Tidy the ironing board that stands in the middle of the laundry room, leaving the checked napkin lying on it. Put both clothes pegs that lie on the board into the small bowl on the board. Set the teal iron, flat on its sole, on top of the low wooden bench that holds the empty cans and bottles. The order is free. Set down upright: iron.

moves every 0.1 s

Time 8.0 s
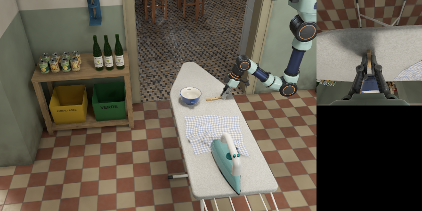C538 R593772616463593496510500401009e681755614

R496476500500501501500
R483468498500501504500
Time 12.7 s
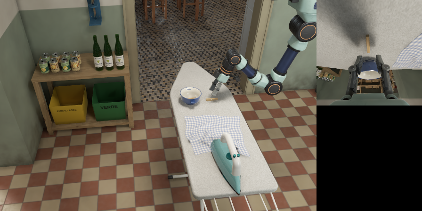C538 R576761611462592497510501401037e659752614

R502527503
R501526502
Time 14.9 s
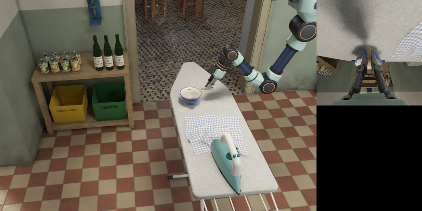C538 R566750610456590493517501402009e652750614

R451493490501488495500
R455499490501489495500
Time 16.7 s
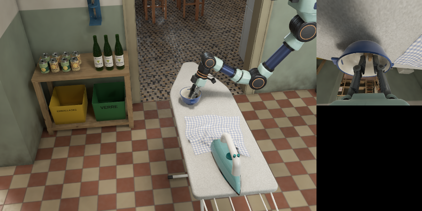C538 R545765606465593487534500406022e635742614

hold
hold
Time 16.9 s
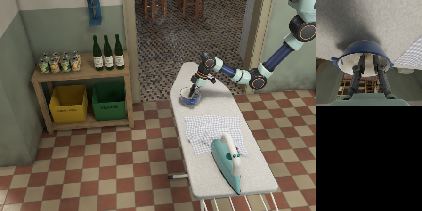C538 R545765606465593487534500406022e635742614

hold
R500487500
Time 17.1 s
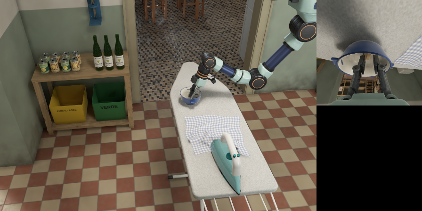C538 R545765606465593487534500406022e635742614

R500473499500499500540
R497461490500497500540
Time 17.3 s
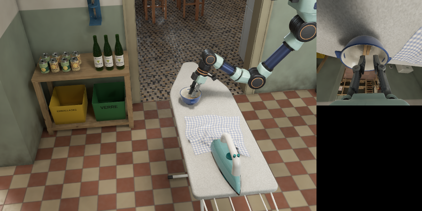C538 R545758606465593487535500406024e634741614

R495459479500494500540
R492467462500489500540
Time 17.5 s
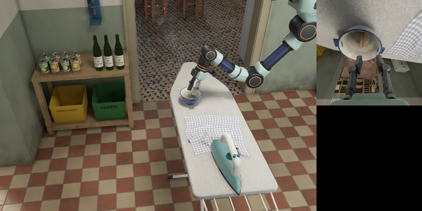C538 R544750601465593485540500408045e630738613

R491481450500485499534
R492489443500482499500
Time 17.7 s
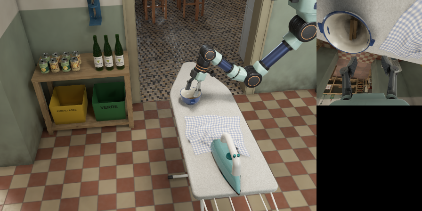C538 R542747590468593482550500413072e625735609

R495490443500482500500
R498490442500483500500
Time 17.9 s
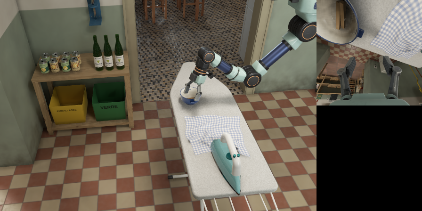C538 R541745578471593478561500421073e622731604

R500489441500483500500
R503489443500483500500
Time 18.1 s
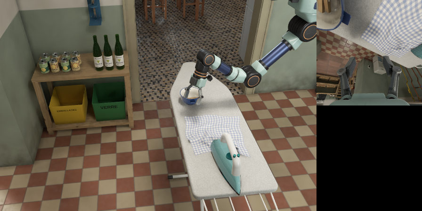C538 R540743566474593475570501428073e620728599

R506489444499483500500
R509489443499484500500
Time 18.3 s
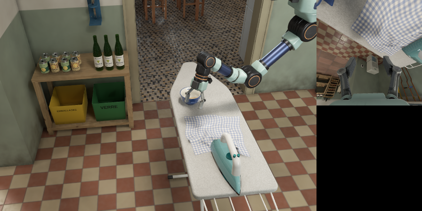C538 R542740554477593472578500437073e618725594

R511488445499484500500
R514489446500484500500
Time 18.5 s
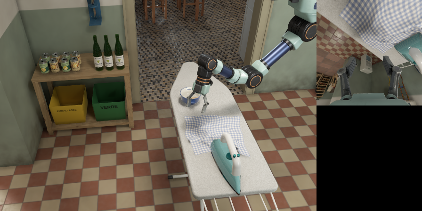C538 R544738543480593470584500446073e617722588

R516489446500484500500
R519489445499484500500
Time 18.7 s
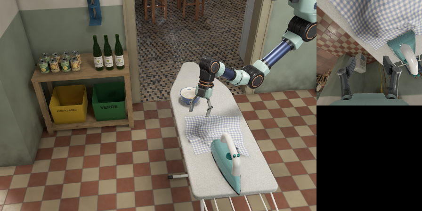C538 R547736532484593468590500456073e617718583

R521489447499484500500
R524491449499484500500
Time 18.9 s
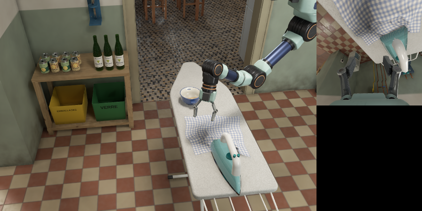C538 R551734521488593466594500467073e617715577

R526492449499484500500
R528492450499484500500
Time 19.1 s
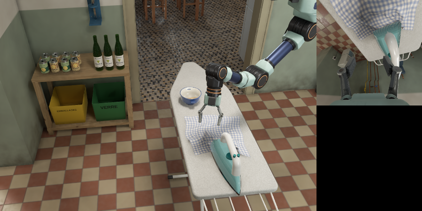C538 R557733510492593465597500478073e618712572

R531492451499484500500
R532493454499485500500
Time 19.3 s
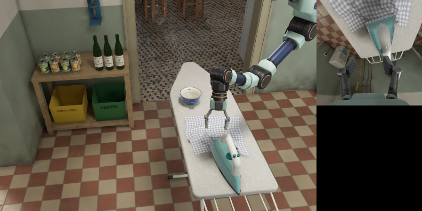C538 R563731500496593464599500489073e620708567

R534494454499485500500
R531496462499487500500
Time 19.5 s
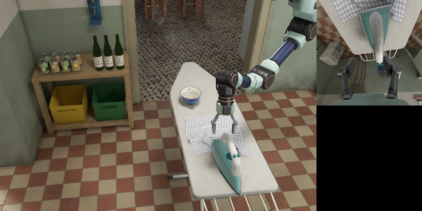C538 R570730491500593463600500499073e622705562

R529497467499488500500
R520498478499492500500
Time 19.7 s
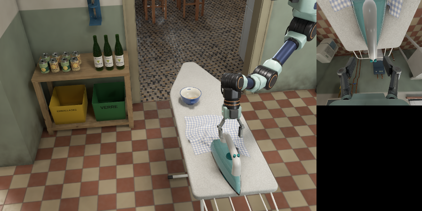C538 R575729485502593463600500507073e624703558

R515498484500494500500
R507499493
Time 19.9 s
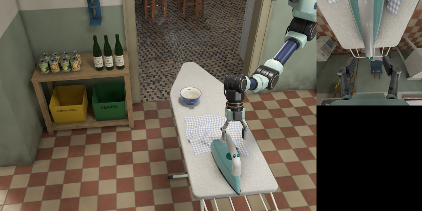C538 R577729482504593463599500510073e625702556

hold
hold
hold
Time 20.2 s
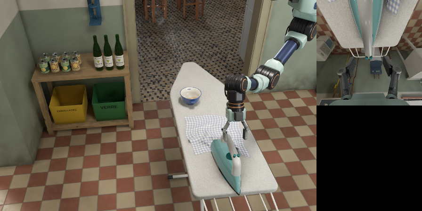C538 R578729482504593463599500510073e625701555

hold
R499509500
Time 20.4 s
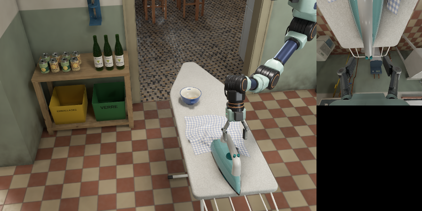C538 R578729482504593463599500510073e625701555

R498519500499500500500
R499526501
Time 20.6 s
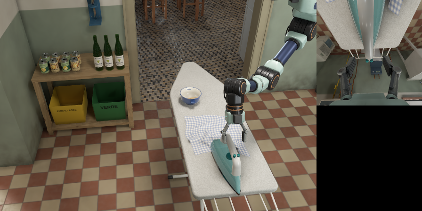C538 R577733482504593463599500510073e626703556

R499528501
R500528500
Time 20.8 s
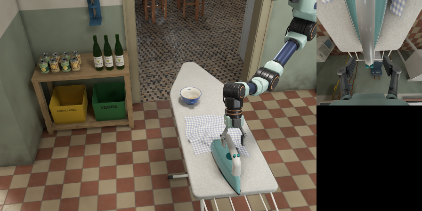C538 R577738482504593462599500510073e626705557

R499526500
R500520500
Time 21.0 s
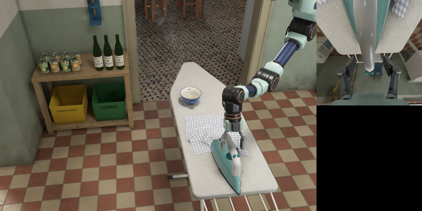C538 R577745482504593462599500510073e627707558

R500514500
R500507500
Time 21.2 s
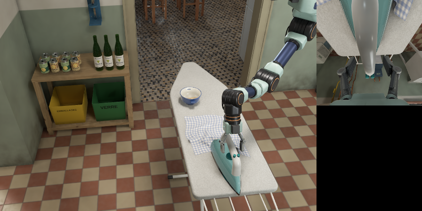C538 R577747482504593462599500510073e627708558

hold
hold
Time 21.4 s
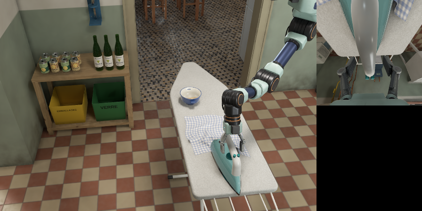C538 R577747482504592462599500510073e627708558

R500500500500500500460
R500500500500500500460
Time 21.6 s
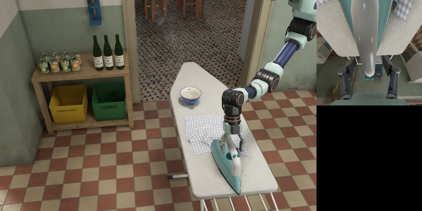C538 R577747482504593462599500510067e627708558

R500500500500500500460
R500499500500500500460
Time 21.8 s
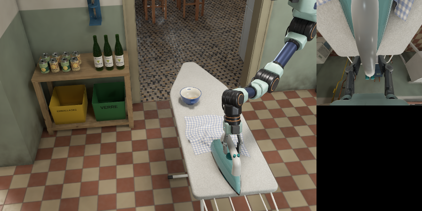C538 R577747482504592462599500510048e627708558

R500500500500500500460
R500500500500500500466
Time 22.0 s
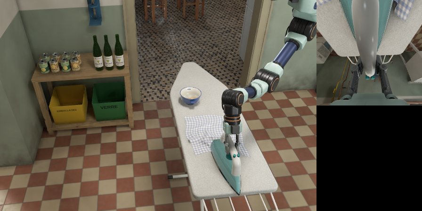C538 R577747482504592462599500510028e627708558

hold
hold
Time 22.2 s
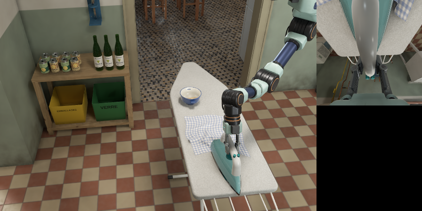C538 R577747482504592462599500510028e627708558

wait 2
R501490500
R502479500501501500500
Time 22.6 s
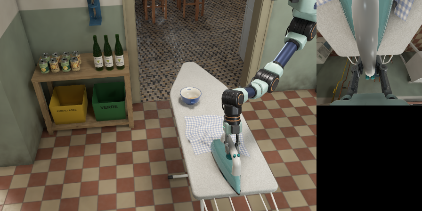C538 R577747483504593463599500510028e627708558

R501467499500502500500
R500460499499503500500
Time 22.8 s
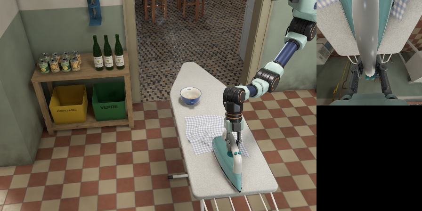C538 R578742483504593464600500509028e627707557

R502457504499508500500
R504459507499513501500
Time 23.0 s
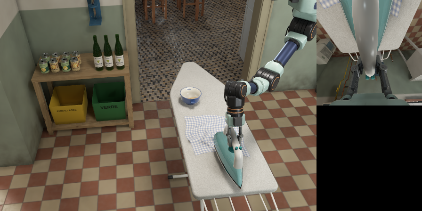C538 R578737483503593464600499506028e627706557

R505468508499516501500
R505480508499516500500
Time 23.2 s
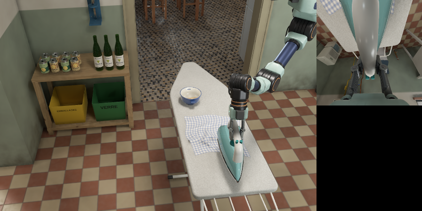C538 R580728485497593464600500493028e628708557

R504486506499514500500
R503489505499511500500
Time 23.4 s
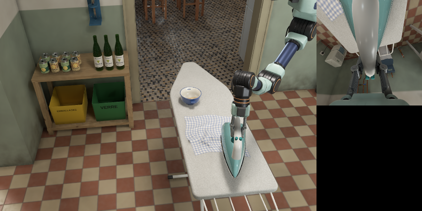C538 R581727487493593464598500482028e630710557

R502491503499508500500
R501493502499505500500
